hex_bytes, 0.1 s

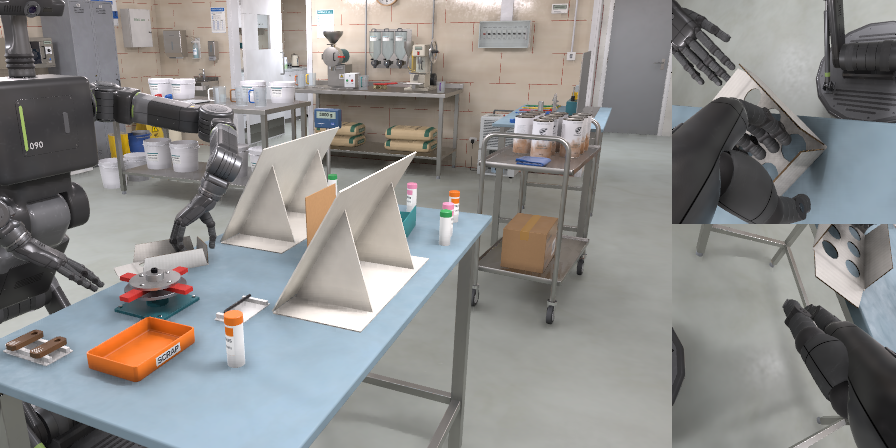R -655 549 1240, -8 100 -3, 93 9 36, 29, tips 55 104 74, 26 143 97, 5 153 102, -17 142 102, -40 124 84. L -349 492 1391, 13 99 3, 96 -13 25, 52, tips 15 -13 124, 21 -80 126, 5 -81 125, -13 -80 122, -27 -82 109. Base. Camera 1380, 0 30 95, 100 1 0

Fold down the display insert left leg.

800800800800800800B268008008008008008008008008008008008008008008007F57F77FC80080B7C873A800800800800800800800800800800800800800800800800800800
